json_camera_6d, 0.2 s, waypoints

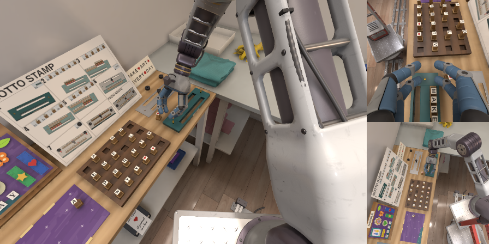R -55 -37 666, -32 89 34, -84 -43 34, 25, tips 18 -21 147, 18 21 147, -18 21 147, -18 -21 147. Base. Head 2 52. Camera 578, 0 -61 -79
{"arm": {"position": [-0.055, -0.037, 0.666], "rotation": [-0.444, 0.172, -0.879, -0.836, -0.432, 0.338], "gripper": 0.025, "thumb": [0.018, -0.021, 0.147], "index": [0.018, 0.021, 0.147], "middle": [-0.018, 0.021, 0.147], "ring": [-0.018, -0.021, 0.147]}, "base": [0.000, 0.000, 0.000], "head": [0.040, 0.910]}

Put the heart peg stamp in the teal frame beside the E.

{"arm": {"position": [-0.078, 0.002, 0.638], "rotation": [-0.452, 0.164, -0.877, -0.829, -0.439, 0.346], "gripper": 0.025, "thumb": [0.018, -0.021, 0.147], "index": [0.018, 0.021, 0.147], "middle": [-0.018, 0.021, 0.147], "ring": [-0.018, -0.021, 0.147]}, "base": [0.000, 0.000, 0.000], "head": [0.042, 0.910]}
